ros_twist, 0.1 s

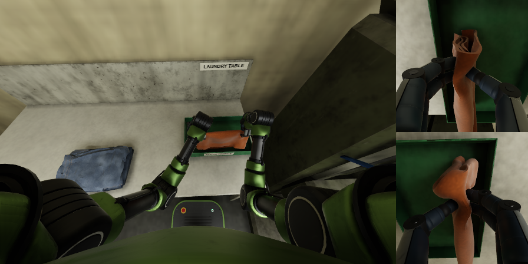R 540 -277 172, -1 0 -100, -99 -11 1, 7, tips 0 -11 143, 12 12 145, -12 14 146. L 523 -26 172, -1 0 -100, 100 -6 -1, 8, tips 0 11 143, 12 -14 145, -12 -13 146. Base. Head 0 57. Camera 103 -1 862, 54 0 -84, 0 -100 0

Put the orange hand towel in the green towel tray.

right_twist: {linear: {x: 0.049, y: 0.004, z: -0.043}, angular: {x: 0.00, y: 0.00, z: 0.00}}
right_gripper: {position: 0.000}
right_thumb: {thumb_x: 0.000, thumb_y: 0.000, thumb_z: 0.000}
right_index: {index_x: 0.000, index_y: 0.000, index_z: 0.000}
right_middle: {middle_x: 0.000, middle_y: 0.000, middle_z: 0.000}
left_twist: {linear: {x: 0.048, y: 0.003, z: -0.042}, angular: {x: 0.00, y: 0.05, z: -0.01}}
left_gripper: {position: 0.000}
left_thumb: {thumb_x: 0.000, thumb_y: 0.000, thumb_z: 0.000}
left_index: {index_x: 0.000, index_y: 0.000, index_z: 0.000}
left_middle: {middle_x: 0.000, middle_y: 0.000, middle_z: 0.000}
cmd_vel: {linear: {x: 0.000, y: 0.000}, angular: {z: 0.00}}
head: {pan: 0.00, tilt: 0.00}
